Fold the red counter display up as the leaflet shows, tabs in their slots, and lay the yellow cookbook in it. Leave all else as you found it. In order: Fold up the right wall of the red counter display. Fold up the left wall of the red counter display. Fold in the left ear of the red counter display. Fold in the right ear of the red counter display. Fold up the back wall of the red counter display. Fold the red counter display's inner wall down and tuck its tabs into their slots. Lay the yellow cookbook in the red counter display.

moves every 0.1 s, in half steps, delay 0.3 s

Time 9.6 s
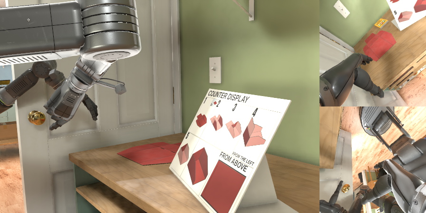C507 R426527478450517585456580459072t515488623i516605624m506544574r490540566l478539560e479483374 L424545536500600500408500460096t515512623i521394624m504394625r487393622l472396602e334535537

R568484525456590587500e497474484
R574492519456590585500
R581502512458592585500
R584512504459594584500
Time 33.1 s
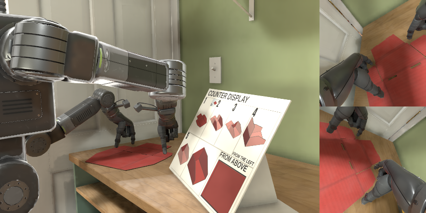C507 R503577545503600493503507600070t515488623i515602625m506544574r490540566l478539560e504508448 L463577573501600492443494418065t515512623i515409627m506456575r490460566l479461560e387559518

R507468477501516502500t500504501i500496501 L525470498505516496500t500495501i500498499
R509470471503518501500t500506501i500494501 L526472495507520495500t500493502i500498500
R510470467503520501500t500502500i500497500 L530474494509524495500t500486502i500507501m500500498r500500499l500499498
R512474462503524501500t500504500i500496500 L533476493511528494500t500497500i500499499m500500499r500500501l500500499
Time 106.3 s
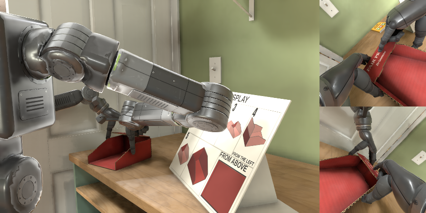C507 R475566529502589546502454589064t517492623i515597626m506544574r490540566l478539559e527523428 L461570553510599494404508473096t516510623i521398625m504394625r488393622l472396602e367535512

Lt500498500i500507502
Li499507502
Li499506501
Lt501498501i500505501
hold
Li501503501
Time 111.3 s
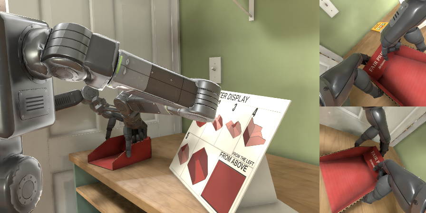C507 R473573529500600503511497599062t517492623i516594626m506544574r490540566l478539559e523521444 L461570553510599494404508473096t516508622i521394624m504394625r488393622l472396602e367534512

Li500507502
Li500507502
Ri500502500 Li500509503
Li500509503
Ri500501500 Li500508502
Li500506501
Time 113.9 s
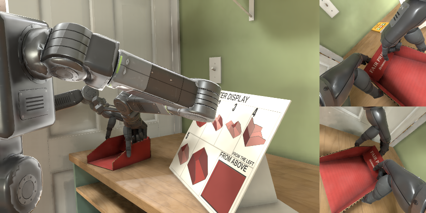C507 R473573528500600503511497599063t517492623i516595626m506544574r490540566l478539559e523521444 L461570553511599494404508473096t516509622i520402626m504394625r488393622l472396602e367534512

Li501503500
hold
Li501502500
Ri500502500
Li501502501
hold
Ri499502499 Li501503501
Li501505501
Li500504501
Li500504501
Li500504501
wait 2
Ri500501500
hold
Li500503501
Ri500501500 Lt502499501
Ri500501500
Ri499500500
Li501503500
Li501502500
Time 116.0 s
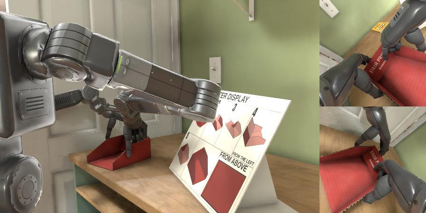C507 R473573529500600503511497599062t517492623i516595626m506544574r490540566l478539559e523521444 L462569553511599494404508473096t516510622i520402626m504394625r488393622l472396602e367534512

Li501501500
Ri500501500 Li501501500
Lt502499500
Li501502501
R497498499500502500500 L498500501500506500500i501503501
R497498499502506499500i500502499 L496498506499520503500
R497498499502508499500 L494496508497528503500i500502500
R497498499502508499500i499503499 L494494508496528506500t499502501e527454518
L496490508495522515500t498503500e535436522
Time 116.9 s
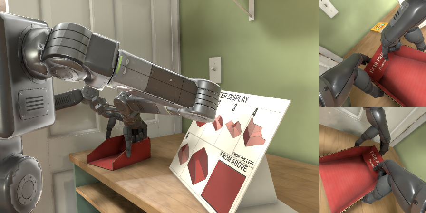C507 R473573528500600504512496599062t517492623i516595626m506544574r490540566l478539559e523521444 L461570554510599493403508475096t517509623i521403626m504394625r488393622l472396602e367534512

R500498500 L501480508495516527500t498503500i501503501e561412517
R502498499499500498500i499502500 L503474503492506532500e575406503
L505474496490492533500t499501500e567414491
R499498498500500500500 L501480491490478525500i501502500e540446494
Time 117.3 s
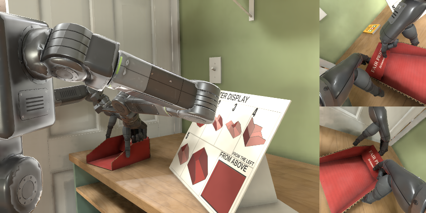C507 R472573528501600505515495599062t517492623i516595626m506544574r490540566l478539559e523522444 L461569556501599488400500493096t516511623i520402626m504394625r488393622l472396602e373525515

Ri498502499 L500488487491470512500e500482506
L497494486491466503500e473498514
L497498484489462500500e460496518
L498498484490462497500i501503501e460494520
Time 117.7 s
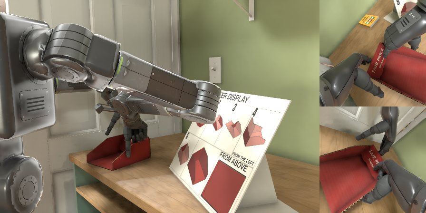C507 R473573528501600505515495599062t518492623i516595626m506544574r490540566l478539559e523522444 L461565555482596480403479485096t515513623i521403626m504394625r488393622l472396602e385509515

L500498481490464495500i501504501e460494518
L500500481492466494500e465506514
Ri500502500 L500500481494466494500i500506502e465516510
L500504481496468489500i500507502e459520510
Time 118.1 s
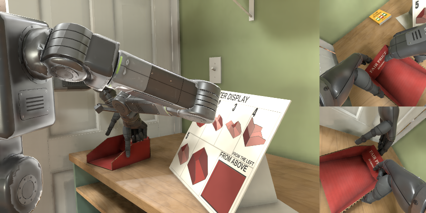C507 R473573528501600505515495599062t517492623i515595626m506544574r490540566l478539559e523522444 L462565552489595471410478462096t515512623i521402626m504394625r488393622l472396602e378508519

Ri500502500 L498506482499470485500i501506501e455520510
L496512482502474482500e454522508
Ri500503499 L497514484505480483500i501504501
L498518488507486483500t500496501i500500501m500504500r500504500l500503502
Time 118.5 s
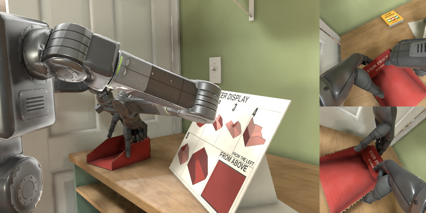C507 R473573528501600505515495599062t518492623i515594626m506544574r490540566l478539559e523522444 L463565549502594466420481442096t515512623i520402627m504394625r488393622l472396602e370510522

Ri499504499 L502528493507490485500t500494502i500502501m500502501r500509500l500506504
L504534499507494489500t500484504i500509502m500505501
L506538504507496491500t501470504i499518502m500507501
L509536507t501470503i499517502m500508501
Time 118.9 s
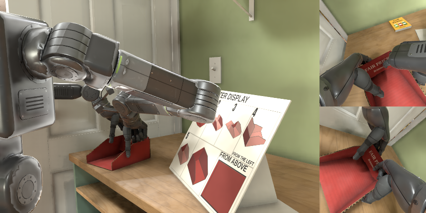C507 R473573528501600505515495599062t518492623i516594626m506544574r490540566l478539559e523522444 L463568547518594471428493431096t515510624i521398626m504396625r488395622l472397603e361514523

L510530509t501466498i499519500m500508500
L509518507502500499500t501476497i500513499m500506500
Ri499504499 Lt501476494i500523494m500516499r500504500l500503502
L499500503t499520498i501497496m500513499r500516500l500513504
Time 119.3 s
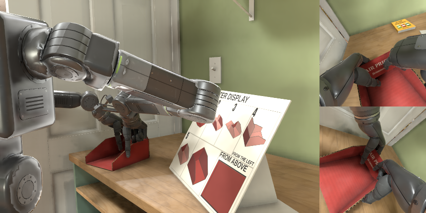C507 R473573528501600505514495599062t517492623i516594626m506544574r490540566l478539559e523522444 L466574549524594475430499429057t516481628i520415629m504403627r488402622l472402605e361519521

Ri499504499 Lt498531498i501491496m500505499r500512500l500510504
Rr500501500 Lt498535497i501487497r500507500l500506502
Lt499516499i501491499
Rt500498500i499501500 Lt500502500i500497500
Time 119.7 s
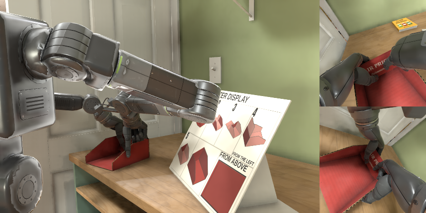C507 R473573528501600505514495599062t517492623i516595626m506544574r490540566l478539559e523522444 L467576550524594475430500429036t516472625i521422626m504418626r488411622l472410608e363520521

Rt500499500 Lt500495501i500502501m500499500
Rt499500500i499500500 L499496498
Li500503501l501500500
hold
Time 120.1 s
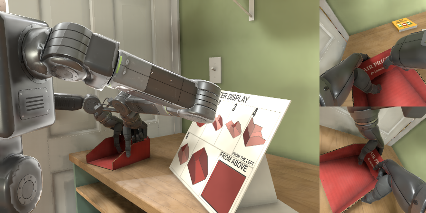C507 R473573528501600505515495599064t517491623i515597626m506544574r490540566l478539559e523522444 L467576550524594476430500429067t515495624i521411624m504415625r488414622l472412609e363520520

hold
Rt501500500
Ll500501500
Rt502500500
hold
Ri500501500
Rt502500500
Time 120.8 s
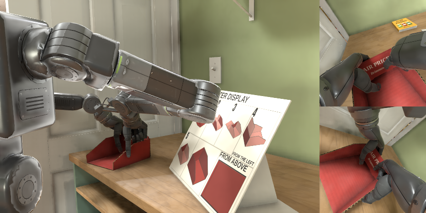C507 R473573528501600505515495599063t516492623i515597626m506544574r490541566l478539559e523522444 L467576550524594476429500429062t515492624i521415625m504415625r488414622l473412609e363520520

Ri501501500
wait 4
Ri500502499
hold
hold
Ll500499500
hold
Ri499501500
Ri499500500
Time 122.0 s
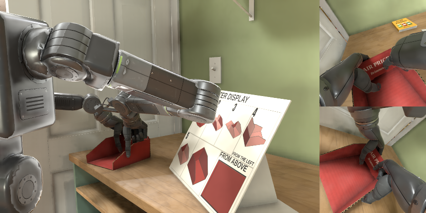C507 R473573528501600505515495599063t518492623i515597626m506544574r490541566l478539559e523522444 L467576550524594475429500429062t515492624i521415625m504415625r488414622l472411609e363520520

Ll501501500
Ri500499500
Ll501501500
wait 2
Ri500499501
L498498501500498500500t500495500i500505500m500504500r500504500l500501500
L497498510500494500500i500506500m500505500r500505500
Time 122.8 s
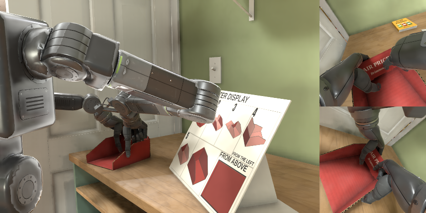C507 R473573528501600505515495599063t518492623i516595626m506544574r490541566l478539559e523522444 L467576550524594476429500429062t515492624i521415625m504415625r488414622l473412609e363520520

L499500515502492499500t500491500i500509500m500509500r500509500
Ri499501499 L502502516507496495500t500489500i499500500m500512500r500512500
R494494496502498499500t498498501i499502499 L504506511509498490500t500489500i500498500m500512500r500512500
R487482486510490499500t497497501i499503499 L502506506512500487500t500490500i500496500m500512500r500512500
R483464476516482497500t497497500i500507499 L500504500514500487500t500501500i500502500m500499500r500501500
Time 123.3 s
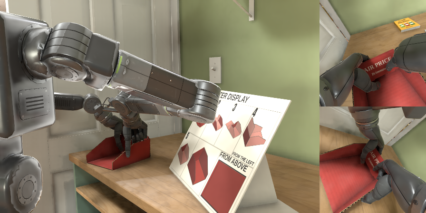C507 R473573528501600505515495599062t518492623i516594627m506544574r490541566l478539559e523522444 L467576551525594476432500427052t515487624i521420625m504420625r488420622l473413609e364520520

R492444471518482496500i500509498 L497502497515500488500t501496499i500506500m500498499l500501500e480514498
R501434472518486498500i500507498 L497502497513500489500t501491498i500508500m500498499
R507436477517490500500i500504499 L497502499511500490500t501489498i500507500m500502499
R509446488518492502500t500504501i500499500 L500500500507500491500t500490498i500507499m500506499r500503499l500501500
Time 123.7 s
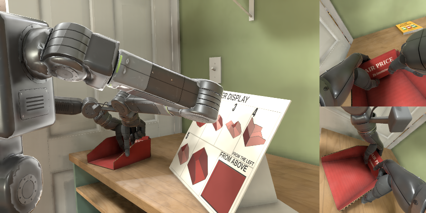C507 R471570526501599511508489599067t516489623i515598626m506544574r490541566l478539559e525521441 L469577553532593484432511427040t515479625i521419625m504431626r488432622l473413609e362523520

R513464508517494507500i500496501 L501500502504500494500t500491498m500507499r500504499
R518480532517496513500t500504501i500497501e508488480 L502498506503500497500t500491498i500506499
R527488558519498517500t500507501i500493501e502496495 L506498511t500490498m500505499l500501500
R536492579519498517500t500511501i500490500e497504510 L508498512
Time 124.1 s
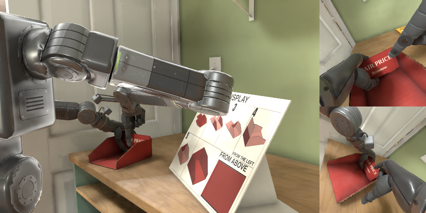C507 R472558523500597523500477597070t515489623i515604624m506544574r490541566l478539559e529515432 L469578553539592491433521428034t516476624i521426625m504428625r488429622l473414609e359526519

R540494590519498517500t500511498i500489496e493510522 L511498513501500497500t500489498
R538492591518498515500t500510494i500491492e490510531 L508498512
R531494582513500512500t499509488i500490484 L505498507
R524498570509500507500t500511484i501490485 L501498504t500489498i500505500m500505499l500501500
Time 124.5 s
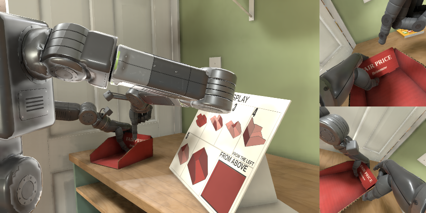C507 R477555534490593535501465594056t515497625i515594626m506544574r490541566l478539559e530514431 L470578555540591492434523429031t516476624i521428625m504431625r488432621l473416609e361526519

R515508554t500505491i500497493
R508520542t501506493i501497497
R503532533t500502499i500499500 Lt500488497i500506499m500506499l500501500
R503532527t500500499i500500498
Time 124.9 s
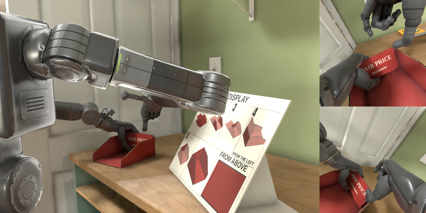C507 R484554551482588543504457590035t515511614i515579611m506544574r490541566l478539559e527516438 L472578557540591493434524429030t516475624i521428625m504431625r488432621l473416609e363525518

R500520513t500499500i500501500
Rt500503499i500498499m500500499r500500499l500500499
Rt500502498i500498500m500500501r499500500l501500500
Rt500502500i500498499m500500499
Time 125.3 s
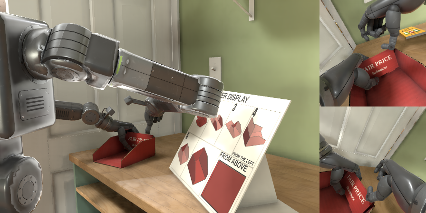C507 R486560559481588544504456590029t516516608i516577608m506544574r490541566l478539559e524519444 L472578558540591493434524429028t516474624i521429625m504432626r488432621l473418609e363525518

Rt500499500m500500501r500500501l500500501
Rt500500499
Ri500501500
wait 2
R498502505500494500500 Lt499490498m501506498l500501500
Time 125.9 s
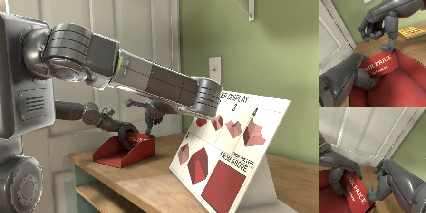C507 R486561559482588544504456590027t516517606i516576607m506544575r490540566l478539560e524520444 L472578557540591493434524429027t516473624i521429625m504432626r488432621l473418609e363525518

R501506510500490500500 Lt500480494i499511497m501509497r500502500
R503510508 Lt502467486i499519494m501513495r500504499l500502500
R501510502 Lt503463483i499521493m501514495r500504499l500502500
R497514497 L500498500502500499500t502468485i499522493m500514495r500504499l500503500
R496516495 L501496502503500497500t501476489i499522492m500513495
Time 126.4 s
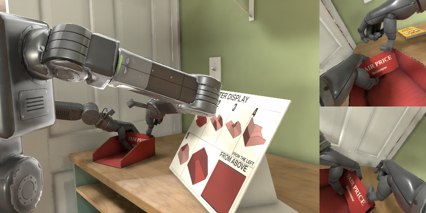C507 R487562561480588543500456590027t516518606i516577607m506544575r490540566l478539560e524518446 L472578558540591493434524429024t516470623i521430625m504433625r488433621l473418609e363525518

R494518494 L501496502506500494500t501482492i500520493l500502500
R494518496t500497501 L501496504506500494500t500488496i501515496m501509497l500502500
Rt500496501 L501496504506500494500t500489496i500513496m501507498r500500501
Lt500486494i499513496l500502500
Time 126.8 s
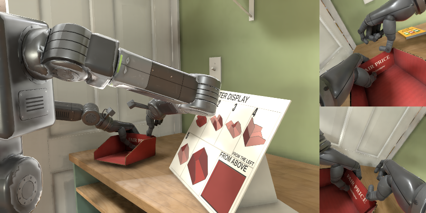C507 R487563561480588543500456590025t516520606i516577607m506544575r490540566l478539560e524518446 L473578558542591494434525429004t516458620i520437623m504441623r488438620l473421609e363526518

R498514501t500495501 L501498502503500497500t500484494m500507498l500502500
R500512500 Lt500487495i500511497m500506498r500501500
R499516498 Lt500491497i500508497m500505498
R497524497 Lt499495499i500506499m500502499l500501500
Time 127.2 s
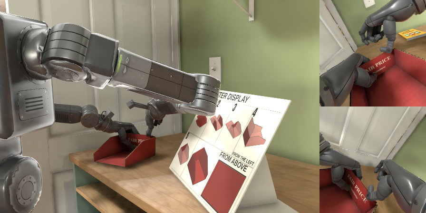C507 R486563560480588542500457590026t516519606i516577607m506544575r490540566l478539560e524518446 L473578558544590497435530430004t516460621i520439624m505443624r488438621l472424609e363528517

R496532495t500496500 Lt499499500i500503499m500501499
R496540495 Lt499498500i500505499m500503499
R497542497 Ll500501500
R497542499 L501498502t500496499
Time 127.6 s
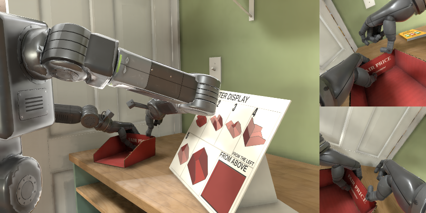C507 R486563560479588543500456590027t516518607i516577607m506544575r490540566l478539560e524518446 L473578559545589498436531430005t515461622i520439624m504443624r488439621l472425609e363528517

R497542499 Lt500494498i500506498
R497544499502500499500t499494500 Lt500495498i500504498m500502499
Lt500498500i500501500m500501500
R498546501t499492500 L500500500t500501500i500499500m500499500r500499500l500499500
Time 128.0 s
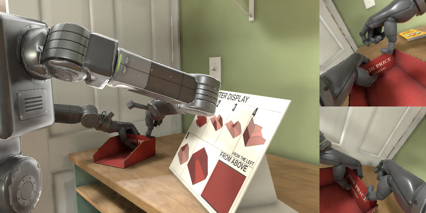C507 R486563560479588542500457590026t517519606i516577607m506544575r490540566l478539560e524518446 L473578559545589498436531430006t514463623i520439625m504443624r488439621l472426609e363528517

Lt500502500i500498500m500498500r500498500l500498500
Rt499491500 L499500503t500502500i500498500m500498500r500497500l500497500
Lt500503500i500498500m500498500l500497500
Rt499490500 Lr500499500l500499500
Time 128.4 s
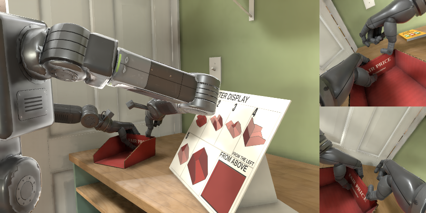C507 R486563559480589542500457590025t516520606i516577607m506544575r490540566l478539560e524518446 L473578558545589498436531430008t514463623i520438625m504442625r488438621l472426609e363528517

Lr500501500l500502500
Rt499489500 Lt500502500m500497500r500501500l500504500
Lt501503501i500501500m500497500r500500501l500505500
Rt500489499 L500504506t501504501m500497500r500499501l500504500
Rt500488499 L501506508l501504500
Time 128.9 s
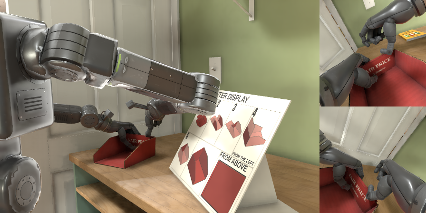C507 R486563559480589542500458591025t516520607i516577607m506544575r490540566l478539560e524518446 L473578558545589498435531430014t514466623i520435625m504439625r488436621l472423609e363528517

Lt500502501i501500501r500499500l501504500
Lm500499500l500504500
Lt500501500i500499500
Rt500488498 Ll500501500
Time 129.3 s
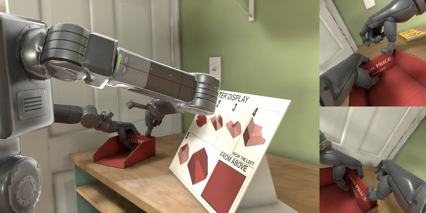C507 R486563559480589542500457591026t516519607i516577607m506544575r490540566l478539560e524517446 L473578559545589498436531430018t515469624i520436625m504436625r488436622l472429609e363528517

R499546498 Lt500501500i500499500r500499500
R499528498 Lt500507500i500493500m500494500r500493500l500494500
R499502498 L501500504t500503500i500498500m500498500r500498500l500498500
R500472500t500488497 L501492502t500507500i500494500m500493500r500494500l500493500
R499442498t500490496 L498478501t500501500i500499500m500498500r500499500l500499500
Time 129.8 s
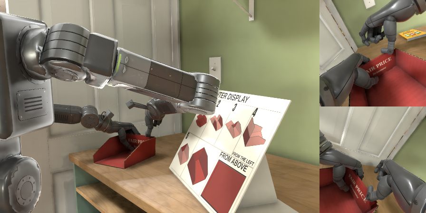C507 R486563560480589541499458591027t516518607i516577607m506544575r490540566l478539560e524517446 L473578559545589498435531430021t515471624i521435625m504435625r488434622l472432609e363528517

R497420497t500500497e513462495 L497448497t500507500i500493500m500493500r500493500l500493500e490472514
R496418495t500507498 L494416496t500511500i500489500m500490500r500489500l501492500
R495428498t500508498 L497402497t500512500i500488500m500488500r500488500l500488500
R497436499t500506498 L496408499
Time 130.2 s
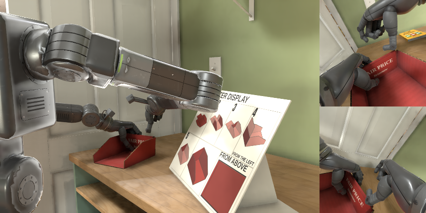C507 R486556560480588542500457590037t516508608i516577607m506544575r490540566l478539560e525516446 L474576560545589498435531430033t515477624i521429625m504429625r488429622l472427609e363527517

R499442496 L499432498
R500450494 L499464498501502502500t501500500i500501500m500501500r500501500l501500500
R502454487497500499500 L501484496t500503500i500498500m500498500r500497500l500498500
R504454482 L500488494501502504500t500503500
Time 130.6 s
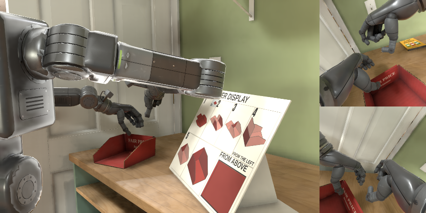C507 R486542560480588543500456590028t516517607i516577607m506544575r490540566l478539560e527508445 L473558559545589498436531430056t515489624i521417625m504417625r488417622l472415609e360519522

R505454473497502497500 L500488494501504504500i500497500r500497500l500498500
R505456466497502497500 L502488493502506506500
R510456461495504498500 L501490491502506506500t500502500i500498500m500498500r500498500l500498500
R510460456494504496500t500498501i500502500 L502490489503506508500i500498500
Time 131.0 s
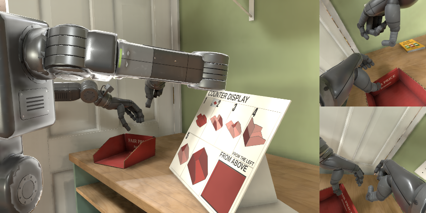C507 R487533557480589542500457590027t516518606i516577607m506544575r490540566l478539560e529503443 L474555559543590498434530431060t515491624i521416625m504415625r488414622l472413609e360516523

R512460449492504496500 L502490489503508509500r500499500e512476504
R514462442492504494500 L504492488505510509500t500501500m500498500r500499500e512474504
R518464436492504494500 L505492485506512511500t500503500i500497500m500497500r500498500l500498499
R518466430492504494500t499498502i499502503 L505492483504512511500
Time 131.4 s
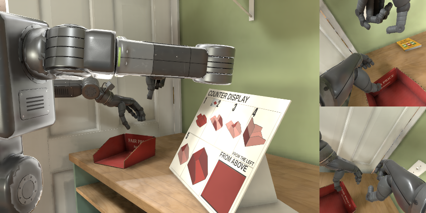C507 R489525549484590539501460592029t516517607i516578607m506544575r490540566l478539560e531499438 L474553557539592498430528435064t515493624i521414625m504414625r488413622l472410609e361513523

R520468425490506495500 L505492485505512513500i500498500r500498500
R521472421489506493500 L507494483505512513500l500497499
R523474416487506492500t500499501 L508494480507514514500
R525476409487506492500t500498502i500501502 L508494480507514514500
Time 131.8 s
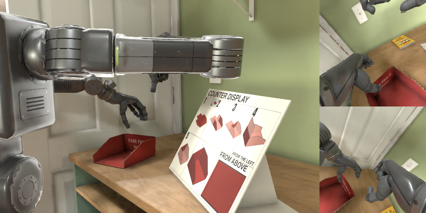C507 R494518535488593535503465594032t515515608i516580609m506544575r490540566l478539560e534494428 L476552555531595498423524441069t515495624i521411625m504411625r487411622l473412609e364508524

R526480404487506492500t500496505i500504506 L508496480508514516500
R527484402487508492500 L510496480506516517500
R531488394486508490500 L509496478507518519500
R531492394484508491500t500499502 L509496478508518518500
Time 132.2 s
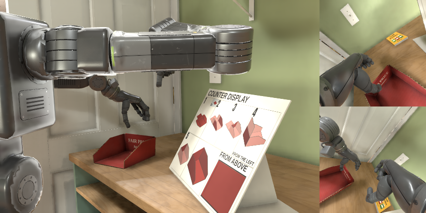C507 R499514518495596527506473596035t515513610i515581611m506544575r490540566l478539560e535491414 L477551551521598500415518450070t515496624i521411625m504411625r487410622l473410609e368505524

R520496423 L507496483507512513500
R508496468495502498500
R499498496
hold
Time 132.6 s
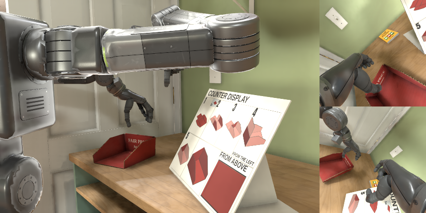C507 R506512497502598518510482598039t515510615i515585616m506544575r490540566l478539560e532489396 L479551547509600503408509462070t515496624i521411625m504411625r487410622l473410609e375501522

hold
hold
hold
L498496494
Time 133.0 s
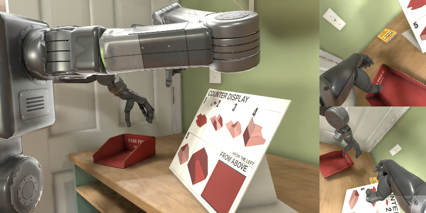C507 R507512495502598517510483598039t515509615i515585616m506544575r490540566l478539560e531489392 L479551547508600503408508462070t515496624i521411625m504411625r487410622l473410609e376501522

R497498497 L497494492
L496494495
hold
hold
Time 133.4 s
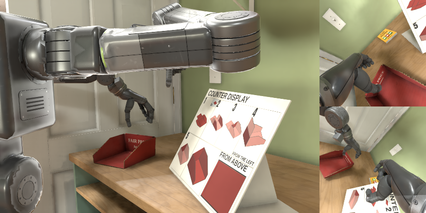C507 R507512495502598517510483598039t515509615i515585616m506544575r490540566l478539560e531489392 L480551546508600503408508462070t515496624i521411625m504411625r487410622l473410609e376501522

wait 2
L494498500 B500499499
L489498504 B500499497
L485498505500498500500 B499498495
L482498508500496500500 B499497494
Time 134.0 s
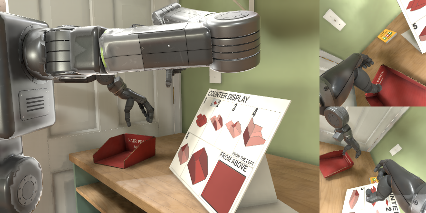C507 R507512495502598517510483598039t515509615i515585616m506544575r490540566l478539560e531489392 L479551546508600503408508462070t515496624i521411625m504411625r487410622l473410609e375500522

L476496510 B499496492
L473496514500496500500 B499496490
L468498518500496500500 B499495489
L463498521500494500500e472494510 B499494488
